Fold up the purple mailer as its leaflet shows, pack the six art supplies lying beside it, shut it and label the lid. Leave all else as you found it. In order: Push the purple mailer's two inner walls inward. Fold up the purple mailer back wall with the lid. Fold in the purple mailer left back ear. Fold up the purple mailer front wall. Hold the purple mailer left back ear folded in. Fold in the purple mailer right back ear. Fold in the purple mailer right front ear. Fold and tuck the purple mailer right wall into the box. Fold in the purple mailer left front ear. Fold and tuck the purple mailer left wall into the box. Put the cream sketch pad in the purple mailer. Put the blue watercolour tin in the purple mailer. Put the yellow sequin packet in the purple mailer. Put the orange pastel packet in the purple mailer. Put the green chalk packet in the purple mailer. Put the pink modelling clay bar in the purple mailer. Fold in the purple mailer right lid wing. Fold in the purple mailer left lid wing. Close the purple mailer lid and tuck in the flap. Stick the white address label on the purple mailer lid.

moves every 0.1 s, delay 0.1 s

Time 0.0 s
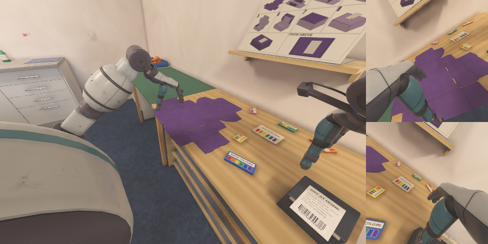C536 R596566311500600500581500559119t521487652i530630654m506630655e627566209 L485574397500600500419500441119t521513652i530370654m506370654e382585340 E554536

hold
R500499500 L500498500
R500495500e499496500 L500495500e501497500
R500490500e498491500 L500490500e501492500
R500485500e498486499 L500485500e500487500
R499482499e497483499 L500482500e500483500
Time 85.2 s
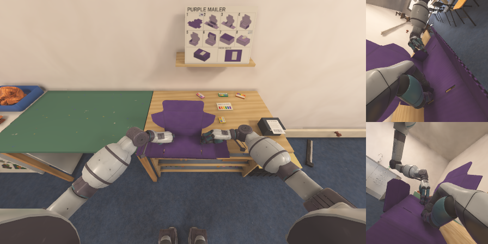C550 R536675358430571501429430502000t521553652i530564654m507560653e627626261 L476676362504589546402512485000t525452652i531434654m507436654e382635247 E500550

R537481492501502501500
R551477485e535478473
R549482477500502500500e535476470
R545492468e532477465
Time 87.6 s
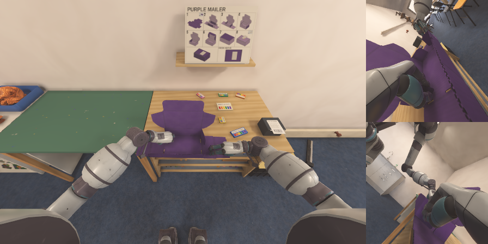C550 R544670338429569513430430490000t521553652i530564654m507560653e641620238 L476676362504589546402512485000t525452652i531434654m507436654e382635247 E500550

R470495519485500500500
R466499510491500500500
R464501502e489508509
R465505492
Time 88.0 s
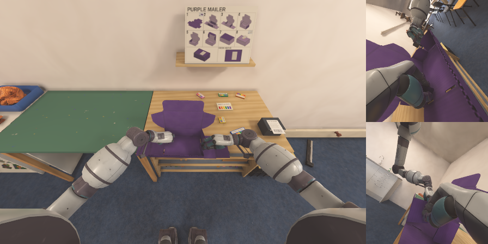C550 R532668344429570501430429501000t521553652i530564654m507560653e635623250 L476676362504589546402512485000t525452652i531434654m507436654e382635247 E500550

R471506488
R492503496
R514497509
R531496515
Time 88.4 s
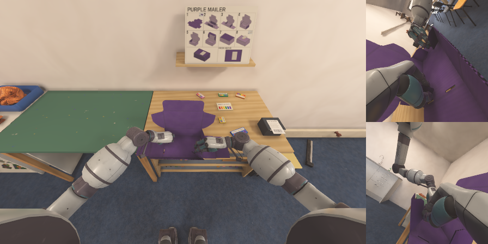C550 R526669342429570502430429501000t521553652i530564654m507560653e633625250 L476676362504589546402512485000t525452652i531434654m507436654e382635247 E500550

R535498508500501500500e513489497
R534501490499503500500e521486480
R532501476500506500500e526483464
R530502466500508500500
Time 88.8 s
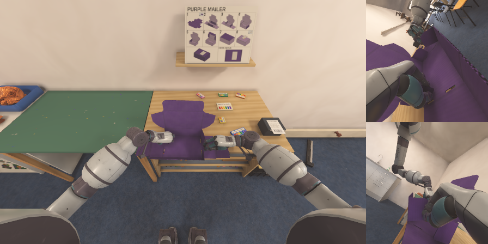C550 R539668339429570504430429504000t521553652i530564654m507560653e640620243 L476676362504589546402512485000t525452652i531434654m507436654e382635246 E500550

R531501466500509500500
R530502466499508500500
R527502469499508500500
R517501480e512484474
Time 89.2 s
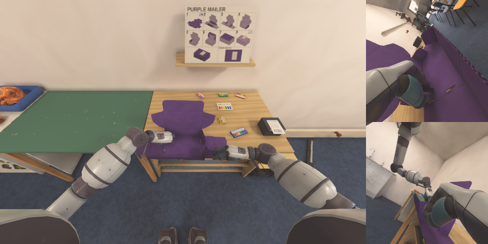C550 R551668326430571513430429513000t521553652i530564654m507560653e649611224 L476676362504589546402512485000t525452652i531434654m507436654e382635247 E500550

hold
hold
hold
R500502502500500500500
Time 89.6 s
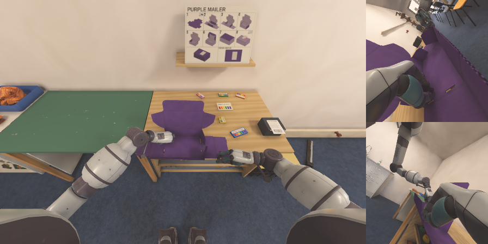C550 R553668324431571514431429514000t521553652i530564654m507560653e651609222 L476676362504589546402512485000t525452652i531434654m507436654e382635247 E500550

R500501501
hold
R509506498500502503500
R527515491501505507500e488513472
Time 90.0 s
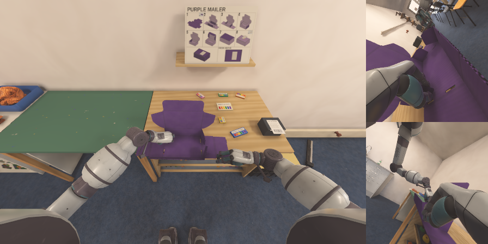C550 R553668324430570514431429514000t521553652i530564654m507560653e650610222 L476676362504589546402512485000t525452652i531434654m507436654e382635247 E500550

R533529487501506508500e478523466
R522542491501504505500e474528481
R508550499e475528500
R501554503e476527511
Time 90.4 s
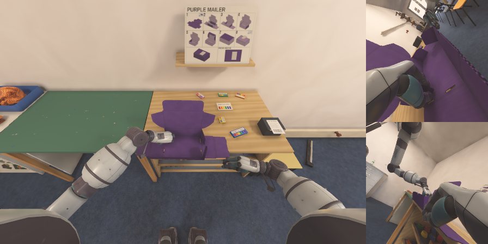C550 R563680320426564520438423516000t521553652i530564654m507560653e643617212 L476676363504589546402512485000t525452652i531434654m507436654e382635247 E500550

R499555503e476525514
R499554502e476524515
R499543512e479521522
R498523533e483517533
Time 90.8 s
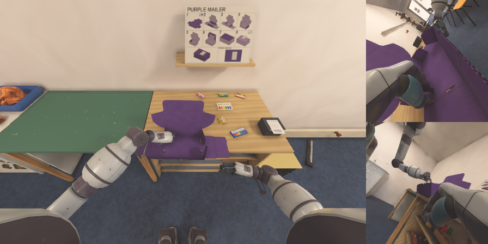C550 R563701320425563520439423516000t521553652i530564654m507560653e633628217 L476676362504589546402512485000t525452652i531434654m507436654e382635247 E500550

R497498545e492508536
R496482538499499497500
R496472521
R496464510499499497500
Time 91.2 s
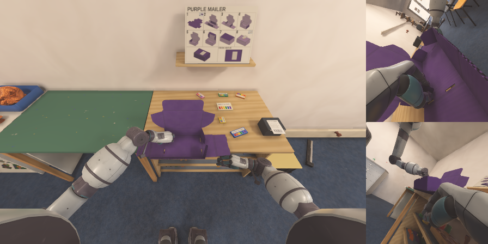C550 R562700334426565519437424516000t521553652i530564654m507560653e629632228 L476676362504589546402512485000t525452652i531434654m507437654e382635246 E500550

R496462502499499497500e523481493
R496460501499499497500e524478494
R496460502499499498500e522479496
R494460504499499498500e519481499
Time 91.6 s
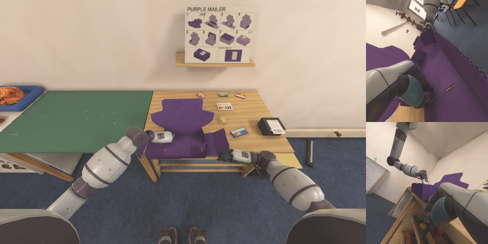C550 R561683336429568518434427516000t521553652i530564654m507560652e639623227 L476676363503589546402512485000t524451652i531434654m507437654e382635247 E500550

R488467508499497498500
R481474517499494499500t505528487
R475480525500492499500i499479490
R473483529500492499500
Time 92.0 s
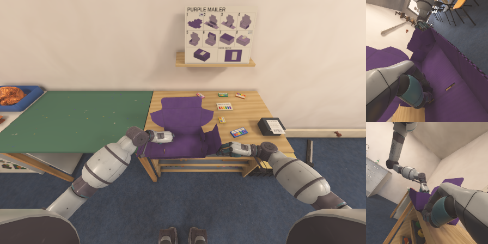C550 R554671340429570512431428512000t521553652i529564654m507560652e641620234 L476676362503589546402511485000t524451652i531434654m507436654e382635247 E500550

R474484527500492499500m500494497
R479485523499492499500t505528487e492501536
R482486520500492499500t505527487i501479490e493499533
R483486518500493500500t505526488i501480491m501495497
